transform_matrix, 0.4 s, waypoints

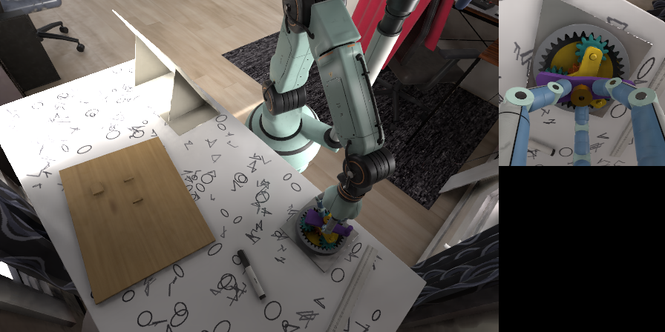R 262 312 83, 0 0 -100, 38 92 0, 29, tips 0 -23 147, 19 12 146, -19 11 147. Base. Camera 686 252 753, -54 -26 -80, -54 84 9
matrix: -0.923 0.384 -0.004 0.262 0.384 0.924 0.003 0.312 0.005 0.001 -1.000 0.083; gripper: 0.029; thumb: 0.000 -0.023 0.147; index: 0.019 0.012 0.146; middle: -0.019 0.011 0.147
base: 0.000 0.000 0.000

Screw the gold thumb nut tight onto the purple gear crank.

matrix: -0.999 0.036 0.001 0.262 0.036 0.999 -0.005 0.312 -0.001 -0.004 -1.000 0.083; index: 0.020 0.012 0.146; middle: -0.019 0.011 0.146
